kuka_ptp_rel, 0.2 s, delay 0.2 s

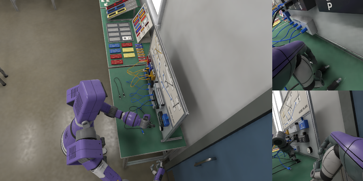R joints 59 46 -80 37 1 76 102, 475 -264 119, -10 86 -50, 80 37 47, 12, tips 18 28 106, 18 66 108, 6 43 74, -10 40 66. L joints 40 0 -34 67 -22 -89 105, 528 109 13, 19 -9 -98, -34 -94 2, 9, tips 17 -30 107, 17 -65 108, 6 -43 74, -10 -40 66. Torso joints 525. Base. Camera 167 -446 1576, 17 50 -85, 98 -19 8

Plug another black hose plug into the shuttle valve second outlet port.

R: GRIP(12.0)
L: PTP_REL {A1 0.06, A2 -0.07, A3 0.01, A4 -0.42, A5 -0.04, A6 0.32, A7 0.12}
L: GRIP(9.4)
